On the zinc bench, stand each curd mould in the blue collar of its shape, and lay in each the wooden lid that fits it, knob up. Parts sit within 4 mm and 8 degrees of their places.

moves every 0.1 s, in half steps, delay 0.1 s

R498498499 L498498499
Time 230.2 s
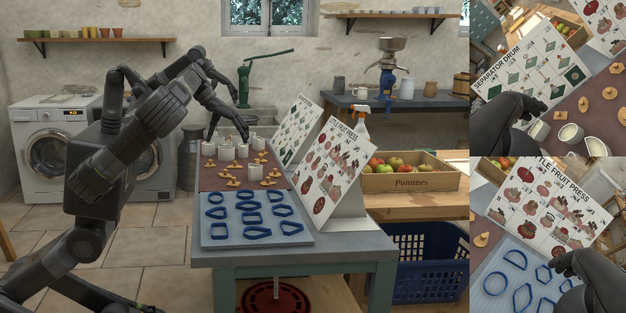C518 R494587553500600500600500501096t515488623i521606624m504606625r487607622l472604602e457549474 L487578673500600500400500499096t515512623i521394624m504394625r487393622l472396602e399573687

hold
R500500498 L500498498
Re500494500 Le497496503
Re498488500 L499498496e495494503
R497498497e498484499 Le493492506
Re500484498 Le493492506
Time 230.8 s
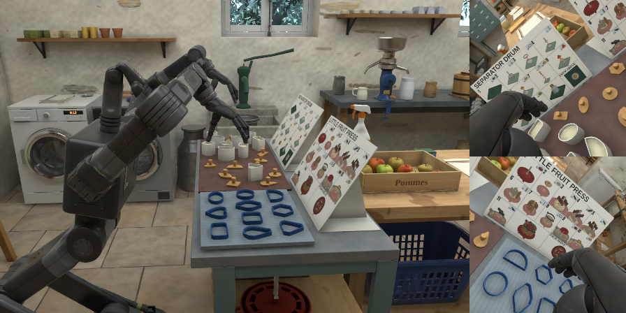C518 R494587553500600500600500501096t515488623i521606624m504606625r487607622l472604602e457547474 L487578673500600500400500499096t515512623i521394624m504394625r487393622l472396602e399571688

Re498480499 Le491488506
Re498478500 L498500499e491488506
R500500498e498476500 Le492488508
Re498474500 Le492484508
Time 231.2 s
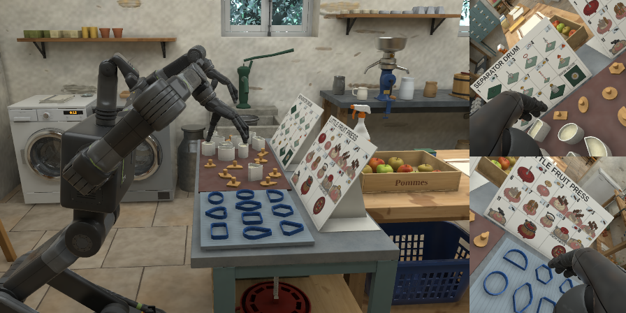C518 R494587552500600500600500501096t515488623i521606624m504606625r487607622l472604602e456543473 L487578673500600500400500499096t515512623i521394624m504394625r487393622l472396602e397569689

Re498470500 L500500498e490482509
Re498470500 Le490482509
Re499470502 Le492482508
Re500470502 Le491484506
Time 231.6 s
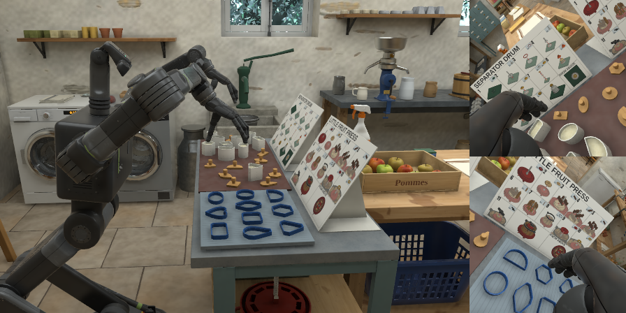C518 R494587553500600500600500501096t515488623i521606624m504606625r487607622l472604602e456537473 L487579673500600500400500499096t515512623i521394624m504394625r487393622l472396602e395564691

Re500468502 Le491484506
Re501468504 Le491484506
Re501470504 Le493486506
Re503472503 Le495488505
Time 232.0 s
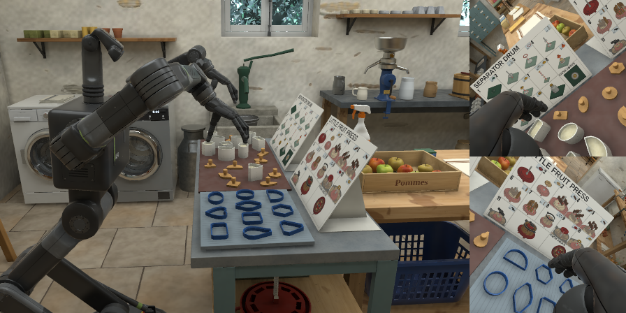C518 R494587553500600500600500501096t515488623i521606624m504606625r487607622l472604602e456531474 L487579673500600500400500499096t515512623i521394624m504394625r487393622l472396602e393561692

Re503472505 Le495490505
Re503470505 L500496498e495490505
Re503472505 Le497492505
Re505474505 Le499496502
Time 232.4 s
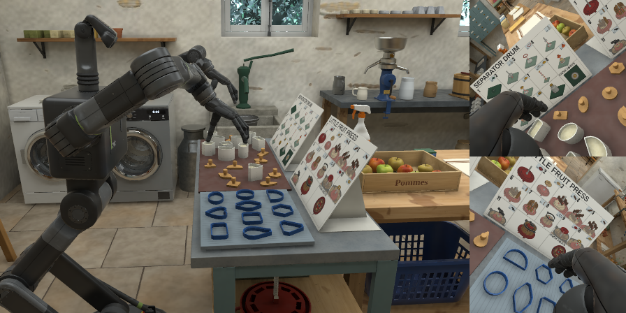C518 R494587553500600500600500501096t515488623i521606624m504606625r487607622l472604602e456525474 L487578673500600500400500499096t515512623i521394624m504394625r487393622l472396602e392558693

Re506474507 Le500500502
Re506474507 Le500504502
Re508476506 Le502508500
R497498497e508474506 L499496496e504510499
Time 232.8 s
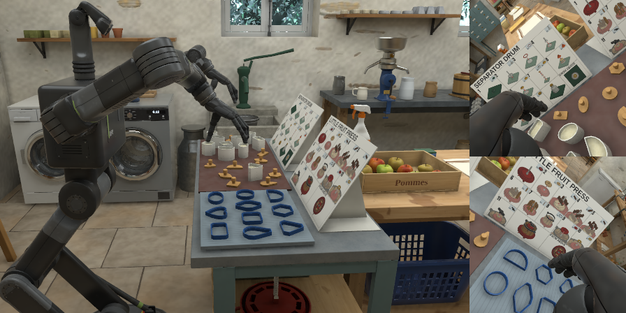C518 R494587553500600500600500501096t515488623i521606624m504606625r487607622l472604602e458520475 L487579673500600500400500499096t515512623i521394624m504394625r487393622l472396602e392558693

Re508474506 Le503508497
Re508480506 Le501506496
R500498498e506486507 Le499504496
R500496498e505488505 L500496498e500502498
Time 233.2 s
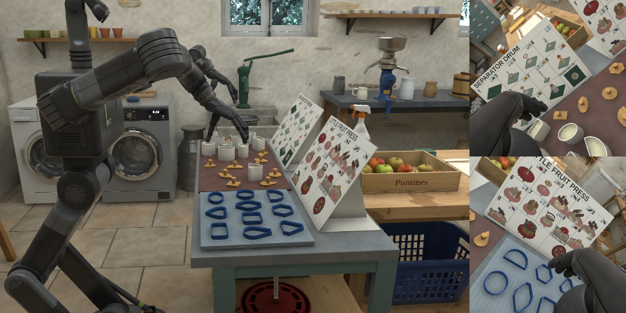C518 R494587552500600500600500501096t515488623i521606624m504606625r487607622l472604602e459516476 L487578673500600500400500499096t515512623i521394624m504394625r487393622l472396602e393559692

Re503492503 Le499500496
hold
hold
hold
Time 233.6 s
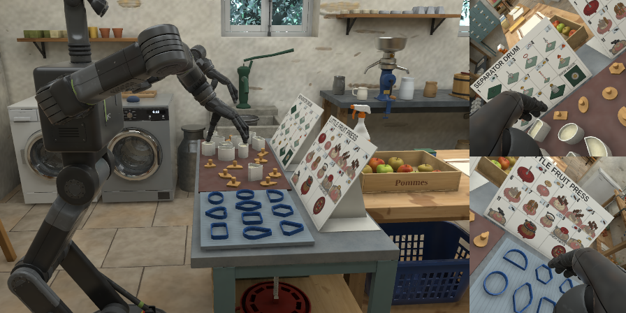C518 R494587552500600500600500501096t515488623i521606624m504606625r487607622l472604602e459515477 L487579673500600500400500499096t515512623i521394624m504394625r487393622l472396602e393559692

hold
hold
hold
B499503496
B497511487
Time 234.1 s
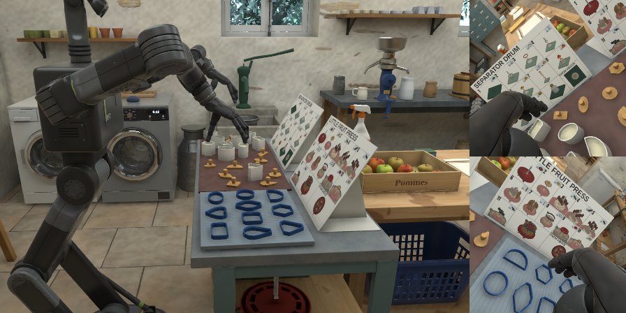C518 R494587552500600500600500500096t515488623i521606624m504606625r487607622l472604602e459515477 L487578673500600500400500500096t515512623i521394624m504394625r487393622l472396602e393559692

B494521475
B491532463
B489541452
B487549443
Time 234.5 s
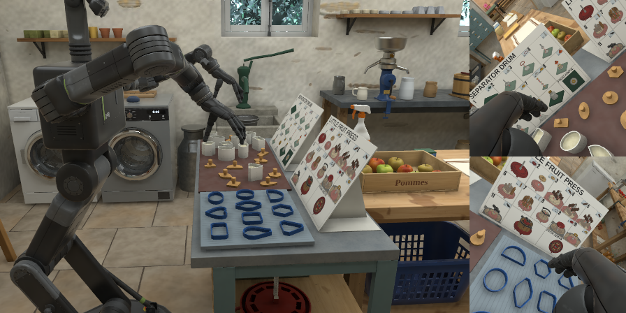C518 R490587553500600500600500491096t515488623i521606624m504606625r487607622l472604602e448515482 L495578674500600500400500509096t515512623i521394624m504394625r487393622l472396602e403560703

B486554437
B486557434
B487556434
B487554437
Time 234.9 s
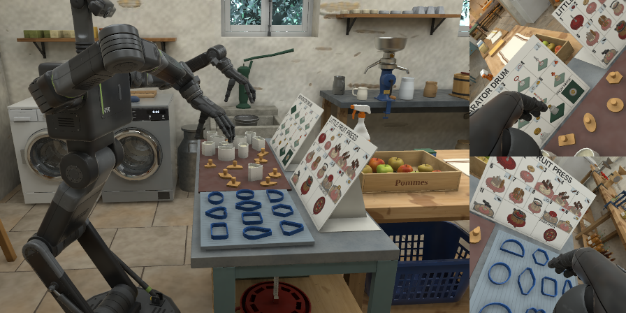C518 R481587559500600500595500470096t515488623i521606624m504606625r487607622l472604602e428515495 L512578676500600500405500530096t515512623i521394624m504394625r487393622l472396602e426559720

B488550442
B489543450
B491534459
B493524471
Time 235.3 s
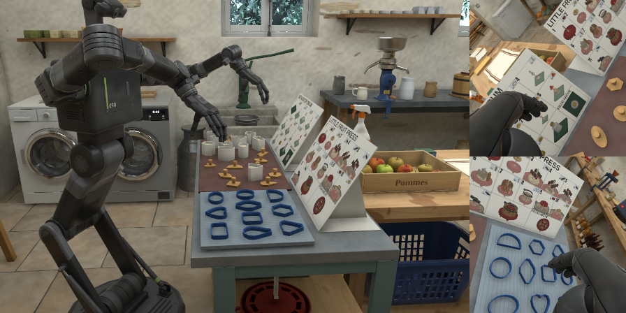C518 R478587562500600500591500458096t515488623i521606624m504606625r487607622l472604602e413515507 L522578674500600500409500542096t515512623i521394624m504394625r487393622l472396602e446559731

B496513484
hold
hold
hold
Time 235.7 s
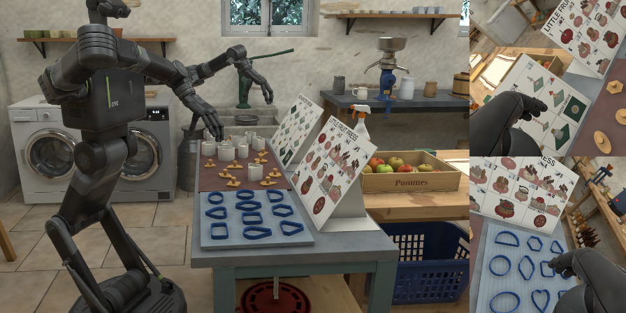C518 R476587562500600500590500455096t515488623i521606624m504606625r487607622l472604602e411515509 L524578673500600500411500545096t515512623i521394624m504394625r487393622l472396602e450559732

hold
hold
hold
hold
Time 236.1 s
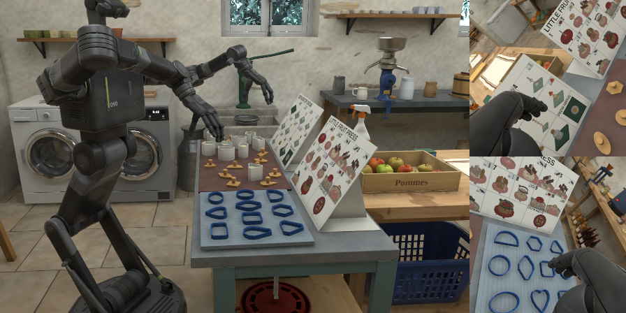C518 R477587562500600500590500456096t515488623i521606624m504606625r487607622l472604602e412515510 L525578673500600500410500544096t515512623i521394624m504394625r487393622l472396602e449559732

hold
hold
hold
hold
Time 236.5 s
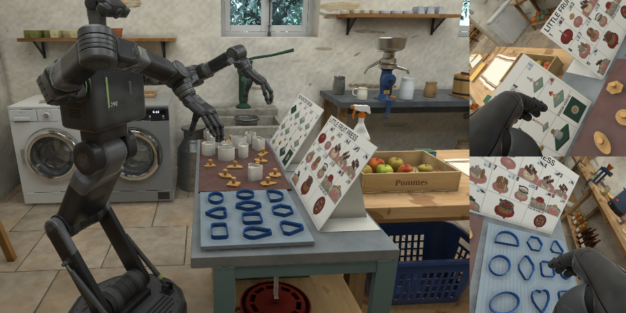C518 R477587562500600500590500455096t515488623i521606624m504606625r487607622l472604602e411515510 L525578673500600500410500545096t515512623i521394624m504394625r487393622l472396602e449559732

Lr500502500
Li501500500m501500500r500520501l501508504
Li502500500r501551487l503537506
Li502500500m502500500r502562457l507561486
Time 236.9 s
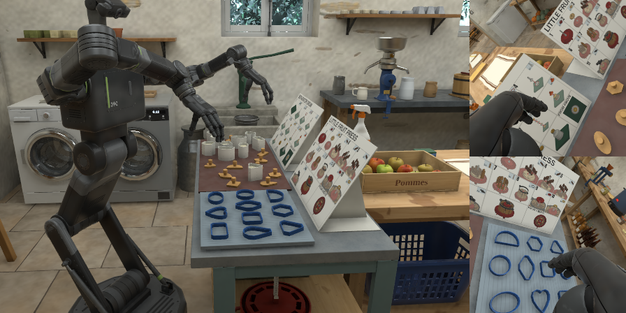C518 R477587562500600500590500455096t515488623i521606624m504606625r487607622l472604602e411515510 L525578673500600500410500545096t515512623i522395624m505394625r488419621l473409608e449559732

Lr502541448l506553460
Lr502514463l504526456
Lr501501487l500503474
Ll500500492
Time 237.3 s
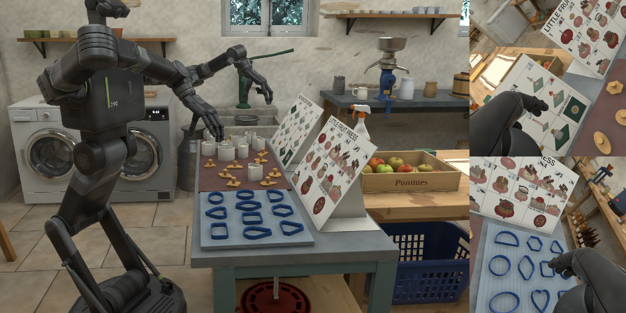C518 R477587562500600500590500455096t515488623i521606624m504606625r487607622l472604602e411515510 L525578673500600500410500545096t515512623i523394624m506394625r490460570l478462565e449559732

R495498497 L498498500t500498501i500506501m500503500r500500496l500499495
R488492485 L493502506500508500500t500492501i500511501m500508500
R476486471 L490508517500516500500t500489501i501514501m500512500
R461478452 L485518529500524500500t500488501i501512500m500512500
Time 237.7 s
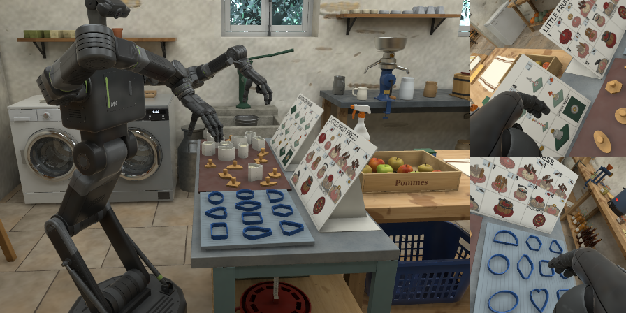C518 R475586559500600500590500455096t515488623i521606624m504606625r487607622l472604602e409514507 L524579675500600500413500549086t515505624i523406626m506402625r490460566l478461560e449564732

R449472439 L481522538500530500500t500489500i500504500m500511500
R446470431 L478526543500534500500t500495500i500503500m500505500
R445470429 L479528547502538500500t500495500i500502500m500504500
R446470431 L477532547502540500500t500494500i500504500m500503500
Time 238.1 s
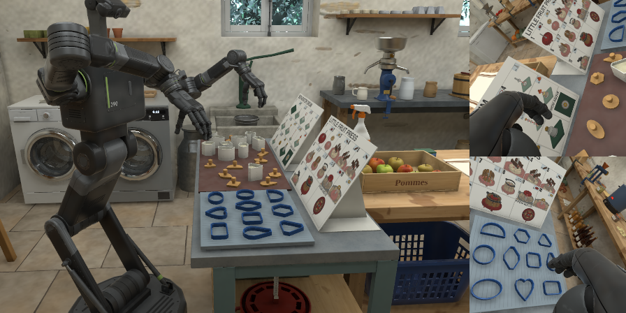C518 R465580546500600500590500456096t515488623i521606624m504606625r487607622l472604602e393513497 L520585683500600500427500568068t515495624i524412626m506411625r490460566l478461560e445576730

R447468431e410500461 L477532549500540500500t500498500i500501500m500502500
R447468431 L479534549500540500500t500495500i500503500m500503500l501500499
R447470431 L479534549502540500500t500502500i500499500m501500500l501500500
R446472431 L479534547502540501500m500499500
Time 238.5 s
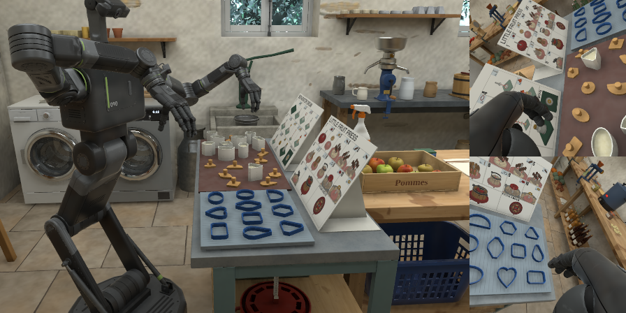C518 R454574532500600500590500456096t515488623i521606624m504606625r487607622l472604602e374515489 L516592694501600499449501586061t515491625i524415626m506414625r490460566l479461559e441582729

R447470431 L479536547502540501500
R447470429 L479540549500540500500t500501500
R447470431 L479544549500540500500e488490511
R447472431 L481546546502540500500e488478517
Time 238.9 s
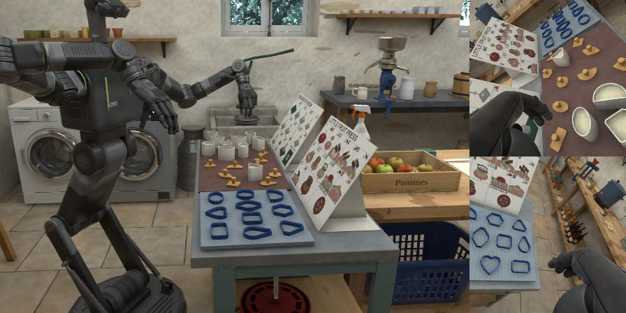C518 R442568517500600500590500456096t515488623i521606624m504606625r487607622l472604602e355523485 L511602705500600499478501598065t515493625i524413626m506413625r490460566l479461560e439583730

R447470431 L481550546502540500500e491478515
R447470431 L480558544500538500500e493478512
R449470430 L484562541500534500500e497478511
R449472428 L487564532502526500500
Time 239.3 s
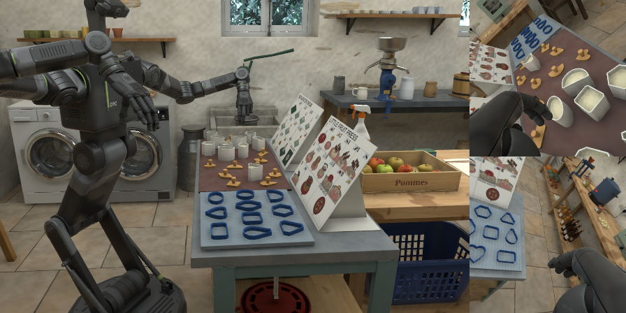C518 R432562505500600500590500456096t515488623i521606624m504606625r487607622l472604602e339532484 L508613713500600499501501600065t515493625i524413626m506413625r490460566l479461560e438578732

R452472432 L492562518502516500500
R459476442 L496552507502508500500
R471482458 L500538502
R486492477 L502520500
